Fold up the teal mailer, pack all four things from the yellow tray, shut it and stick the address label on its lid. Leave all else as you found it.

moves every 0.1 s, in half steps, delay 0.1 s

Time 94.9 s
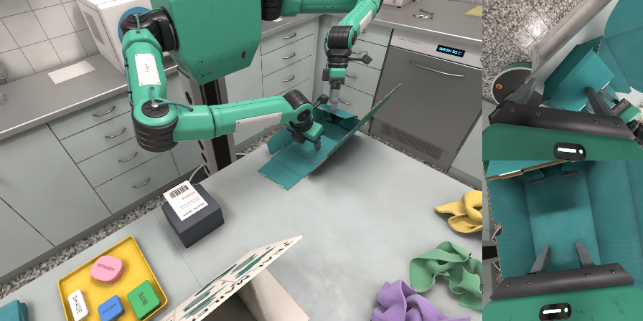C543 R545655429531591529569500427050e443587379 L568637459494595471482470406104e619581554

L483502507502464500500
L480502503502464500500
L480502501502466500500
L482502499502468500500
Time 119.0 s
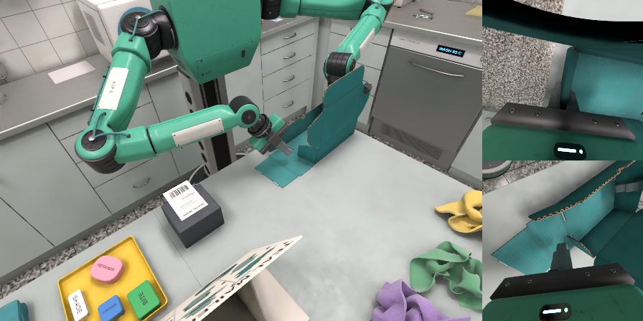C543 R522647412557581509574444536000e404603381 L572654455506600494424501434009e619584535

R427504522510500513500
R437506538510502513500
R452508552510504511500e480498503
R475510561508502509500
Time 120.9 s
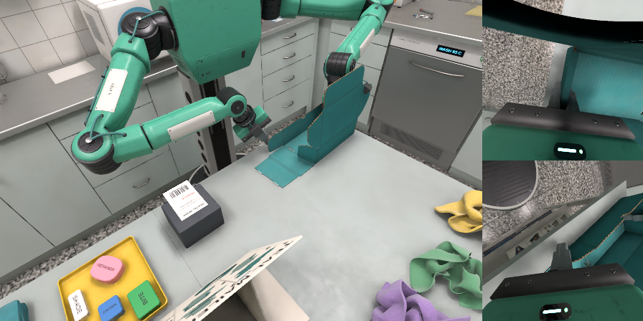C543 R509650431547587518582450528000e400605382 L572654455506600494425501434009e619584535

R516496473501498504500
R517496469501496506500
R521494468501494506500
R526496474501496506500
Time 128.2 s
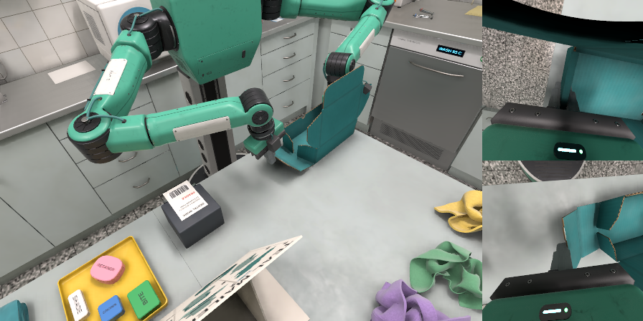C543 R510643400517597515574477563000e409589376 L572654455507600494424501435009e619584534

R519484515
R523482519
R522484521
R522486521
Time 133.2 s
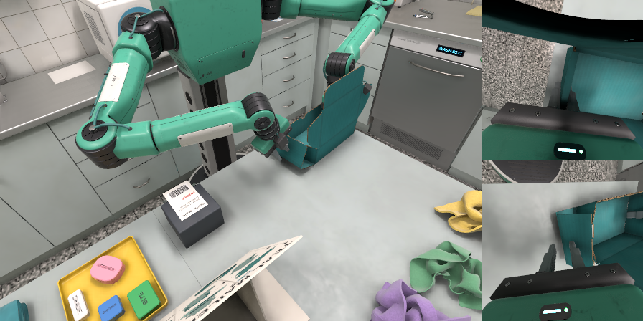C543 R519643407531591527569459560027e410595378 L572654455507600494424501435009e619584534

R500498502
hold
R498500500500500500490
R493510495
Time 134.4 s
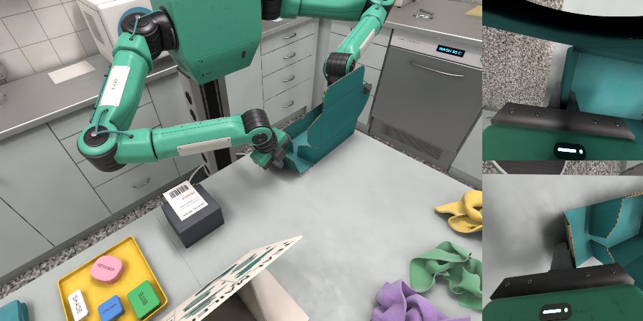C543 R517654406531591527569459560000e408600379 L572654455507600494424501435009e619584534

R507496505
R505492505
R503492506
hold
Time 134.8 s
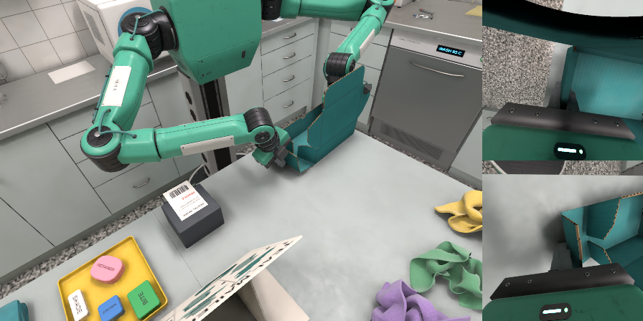C543 R518653407530591527569460560000e409600379 L572654455507600494424501435009e619584534

hold
R501498504
hold
hold
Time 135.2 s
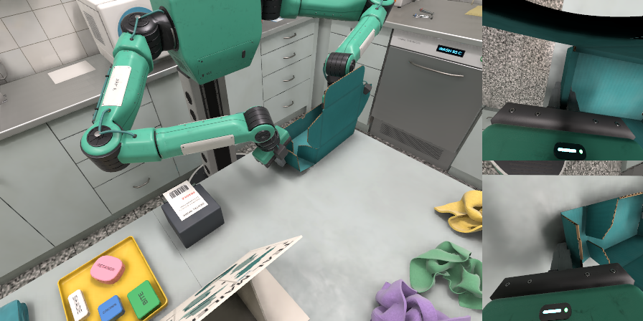C543 R518653407530591527569460560000e410600379 L572654455507600495424501435009e619584534

R503494506
R505492507
R505490507
R508488509
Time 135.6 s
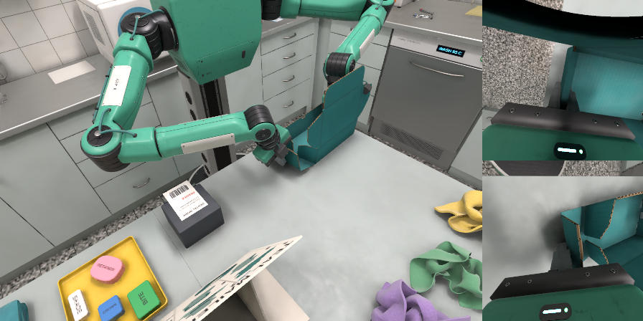C543 R519652407530592526570460560000e410599379 L572654455507600495424501435009e619584534

R508488509
R500500500500500500500 L500500502500500500500
R498506500
R498502502 L498500500
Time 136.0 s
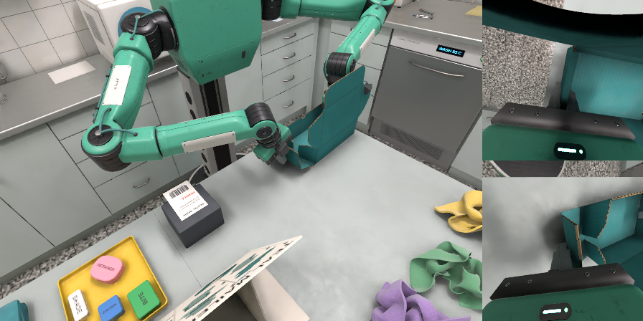C543 R519651407530592526570460560000e411599379 L573654455506600494424501435009e619584535

hold
hold
hold
R493496497502498498500
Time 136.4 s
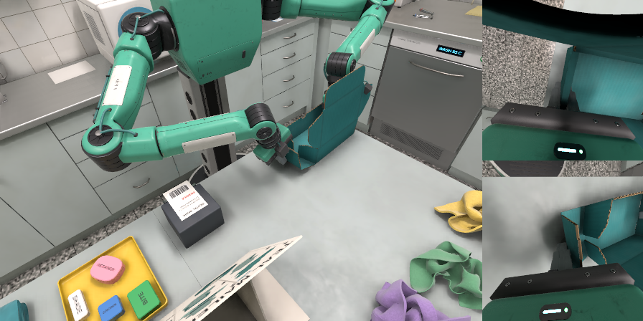C543 R519651407530592526570460560000e411599379 L573654455506600494424501435009e619584535

R486492488502498498514 L496500501502500498500
R476482477498500498507 L496502501
R469470472496500499505 L498504500502500498500
R472460476496502499500 L498506502
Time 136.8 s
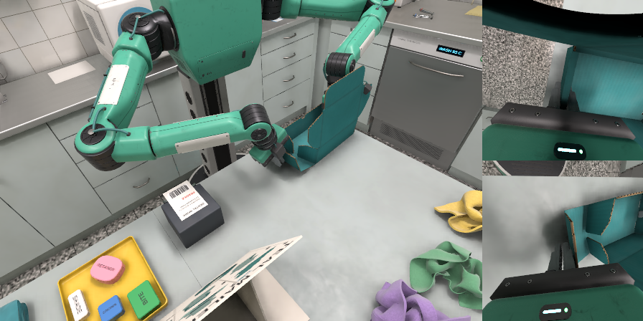C543 R516649404531591526569460560004e407598379 L572654455507600494424501435009e619584534

R476456479494502499518
R481454485492502501500
R484452490490504502518
R486456500486504498500
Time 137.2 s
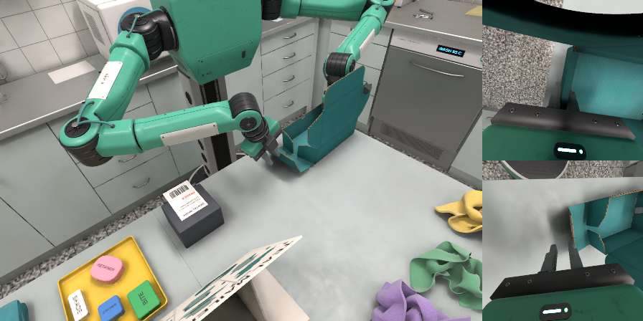C543 R511639400531593521570463561032e402593378 L572654455507600494424501435009e619584534

R490464512483504497506
R506478527485504496500
R526490536488504498503
R536504537488504498500
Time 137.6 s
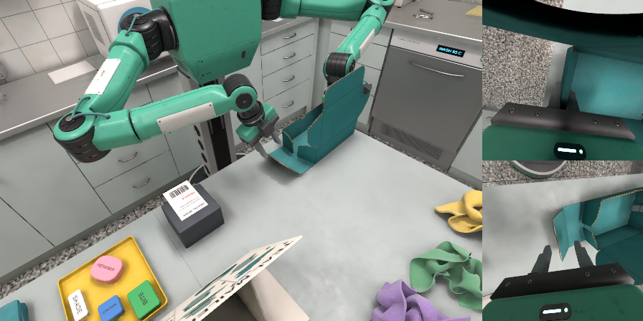C543 R511633403534594509571468563050e401589377 L572654455507600494424501435009e619584534

R535516531488504498500
R526530524489502498500
R521540517491502497500
R516544512494502499500
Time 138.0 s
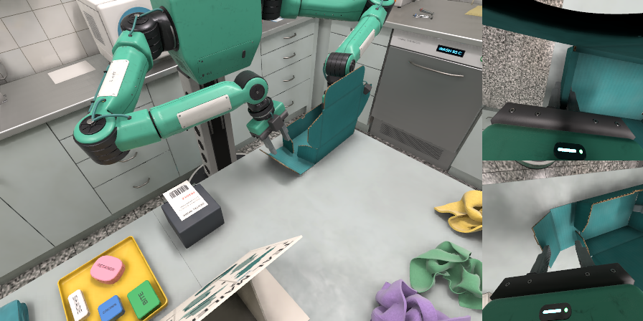C543 R518638409535594501572473564050e411591376 L572654455507600494424501435009e619584534

R516544510496500501500
R515546506496500503500
R516544501496500503500
R512536498498500502500
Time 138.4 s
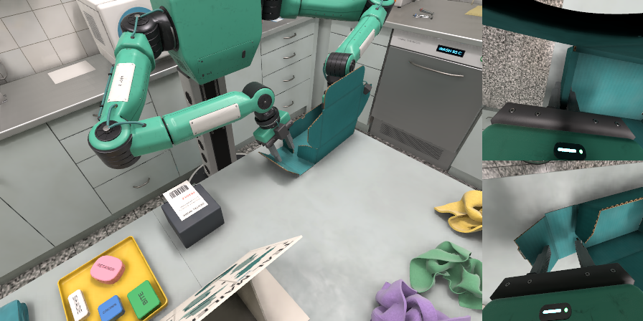C543 R522648411534594497573476564050e416596378 L572654455507600494424501435009e619584534

R506526499
R502514500
hold
R500502500500500500500
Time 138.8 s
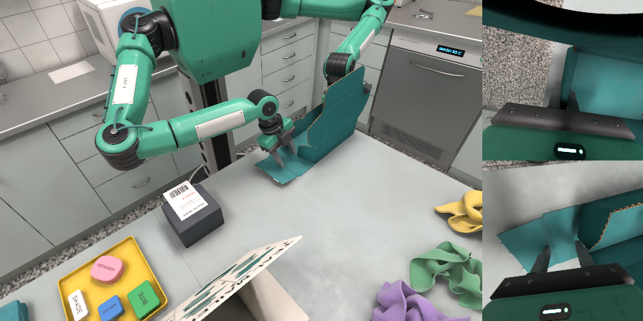C543 R523652410533594497573477564050e419599378 L572654455507600494424501435009e619584534

hold
hold
R505496503498500502500
R508492509495500505500
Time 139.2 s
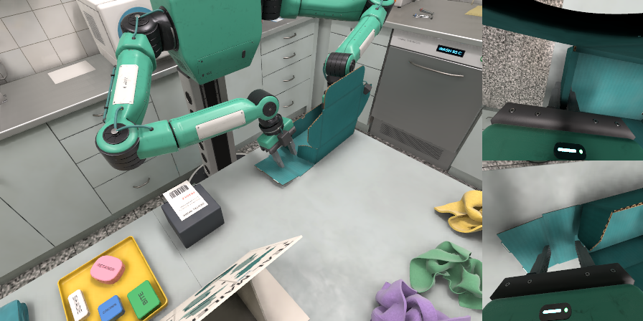C543 R523653410532595496573477564050e419599378 L572654455507600494424501435009e619584534

R510490511493500505500
R508490511495500505500
R505492507497500505500
R501494504
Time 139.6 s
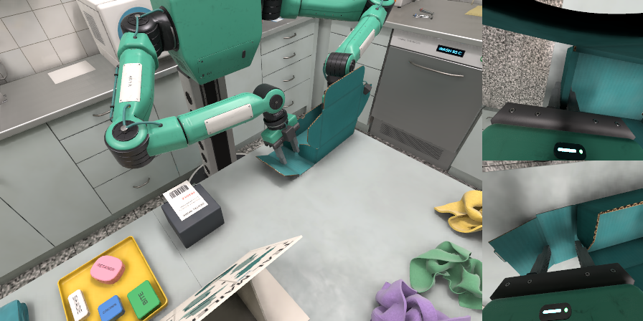C543 R526651412528596492574483565050e425597378 L572654455507600494424501435009e619584534

hold
hold
hold
hold
R493490497
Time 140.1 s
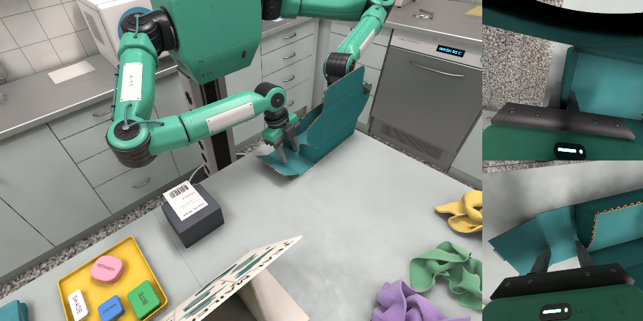C543 R526651412528596492574484565050e426597378 L572654455507600494424501435009e619584534

R487480492
R479470485
R472466478
R468464475
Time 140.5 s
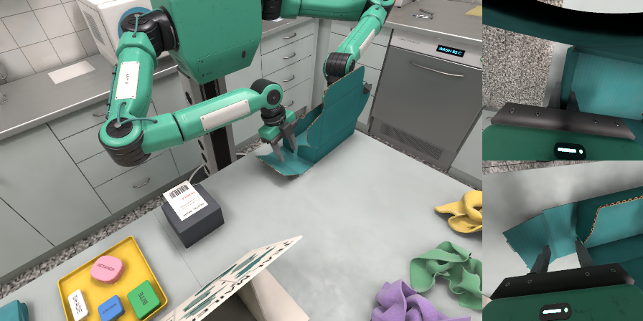C543 R523646410528596492574484565050e423595377 L572654455507600494424501435009e619584534

R465466471
R462480468
R460496466502500498500
R465514471503500495500
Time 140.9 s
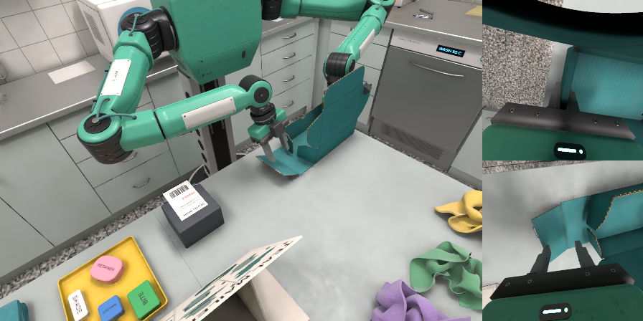C543 R515641403528596492574484565050e414590376 L572654455507600494424501435009e619584534

R473526480505500495500
R484530488
R495524497502500498500
R507514507502500498500
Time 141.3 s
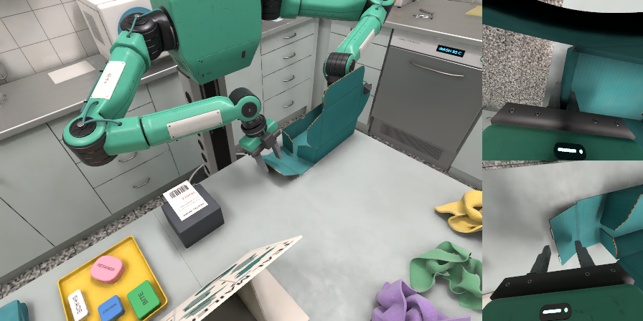C543 R510646399531595495574480565050e404592377 L572654455507600494424501435009e619584534

R519500515
R524482521
R526468522
R528464524e541482493
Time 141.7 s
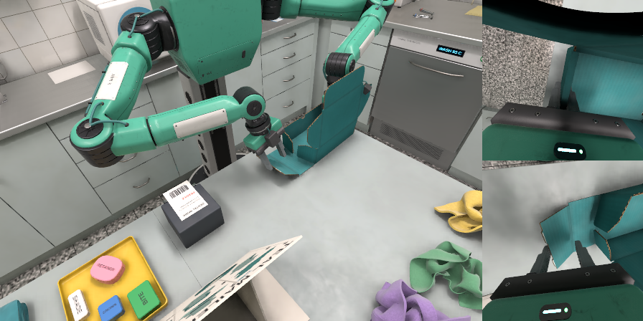C543 R514645402532595496574479564050e407593377 L572654455507600494424501435009e619584534

R528468526
R517482518
R505494507
hold
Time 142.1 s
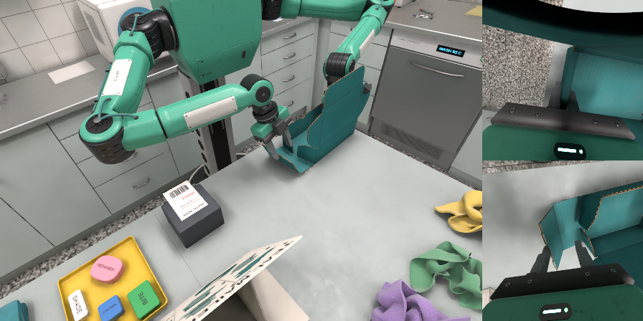C543 R519640406531595495574479564050e415591376 L572654455507600494424501435009e619584534

hold
R504504510 L498504502500500500500
R511512517 L498502502498500500500
R513528516 L500502502496500503500
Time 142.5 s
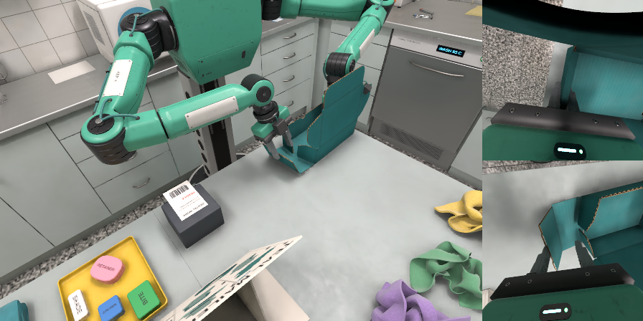C543 R520640407532595495573479564050e415591376 L572654455506600494424501435009e619584534

R510540513502500498500 L500500502495500505500
R506544511 L500500502495500505500
R505538507 L498500502495500505500
R505528505 L498500502495500505500
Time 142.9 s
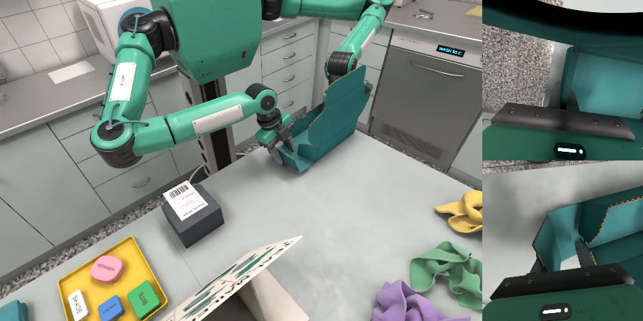C543 R522649410532595496573478564050e418595377 L572654455503600491424497435009e619584537

R503516506
R501508504
hold
hold
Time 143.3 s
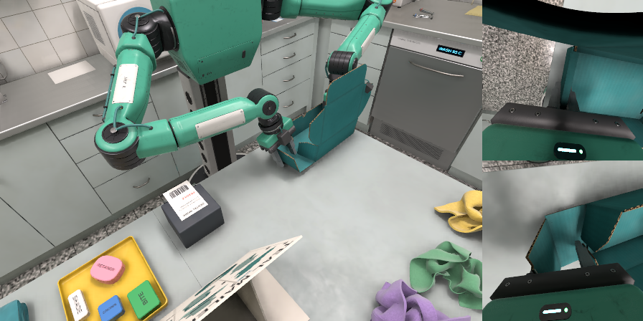C543 R523652410532595496573477564050e419598378 L572654455502600491424496435009e619584538

hold
R503500504
R507500505
R507500505 L498502500498500500500
R505500503 L498504500500500498500
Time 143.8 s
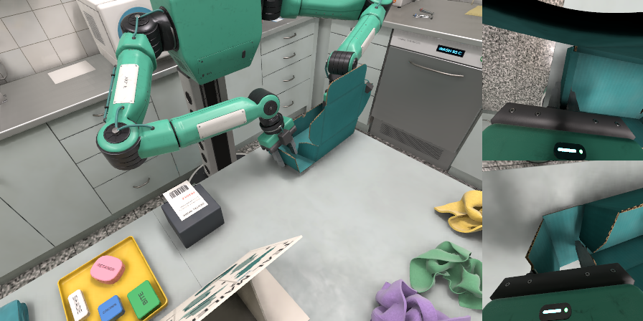C543 R524652411532595496573477564050e420598378 L572654455503600491424496435009e619584538

R503498504498500500500 L496504501503500495500
R501498504496500503500 L496506501505500495500
R503494504493500505500 L498506500503500495500
R502490502491500508500 L498508500503500495500
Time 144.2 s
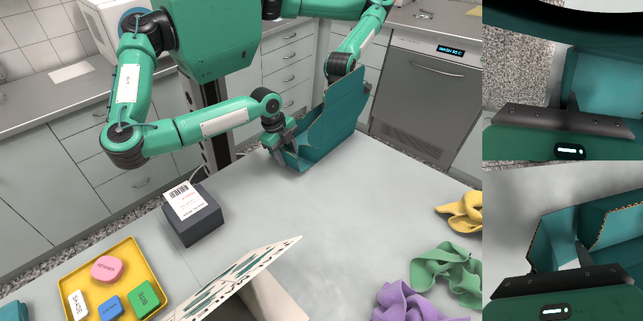C543 R525652411531595495574480564050e422598378 L572654455506600494424500435009e619584536

R500490502 L498508500503500495500
R498494500498500502500
hold
hold
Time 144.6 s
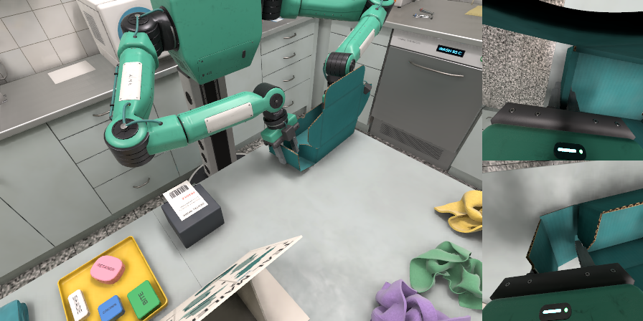C543 R525651412528596492574484565050e425596378 L572654455507600494424501435009e619585535

hold
hold
hold
R498500498
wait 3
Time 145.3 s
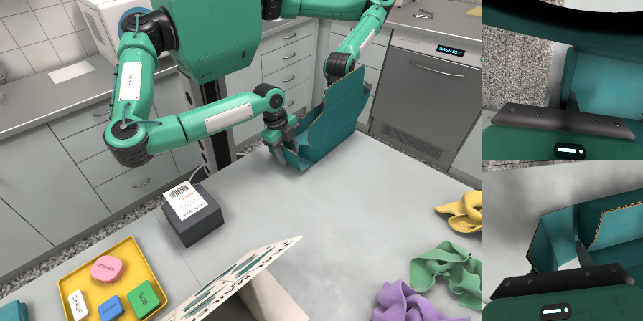C543 R525651411528596492574484565050e425596378 L572654455507600494424501435009e619585535

R500498502498500502500
R500494502493500507500
R502492502490500512500
R503492504488500514500
R503490504488500512500
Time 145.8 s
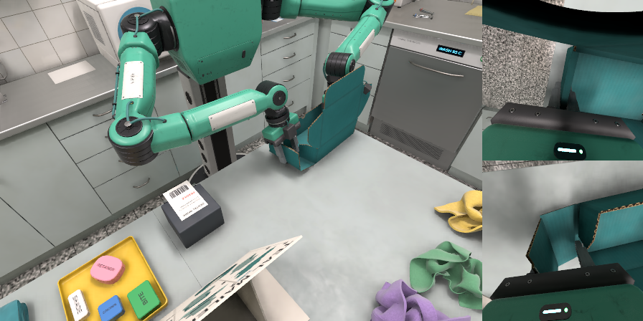C543 R525650412523597488575491566050e429595378 L572654455507600494424501435009e619585534

R501490504490500512500
R501490504490500512495
R501490504490500512500
R503490506490500512500
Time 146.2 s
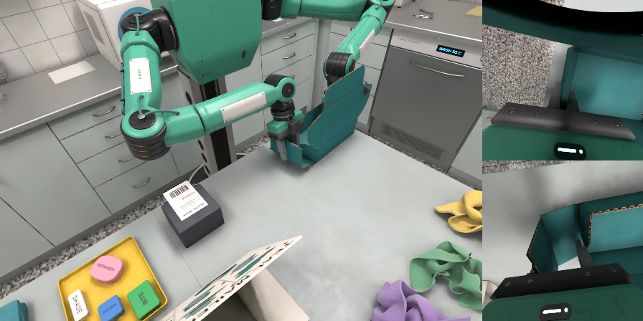C543 R526649412514597479575503566047e437592379 L572654455507600494424501435009e619585534

R503490506491500509500
hold
hold
hold
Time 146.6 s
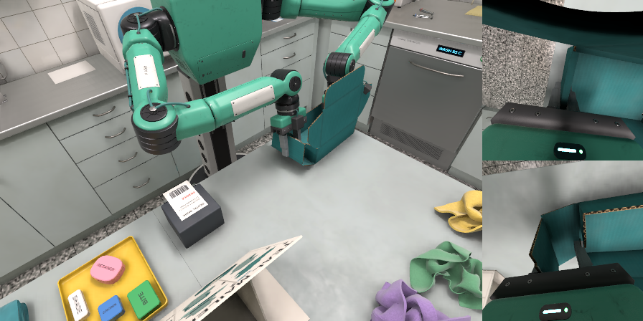C543 R527647413507596473575512565045e443589380 L572654455507600494424501435009e619585534

R501496504504500497496
R505490507509500494492
R510486511517500489500
R514486514524500486500
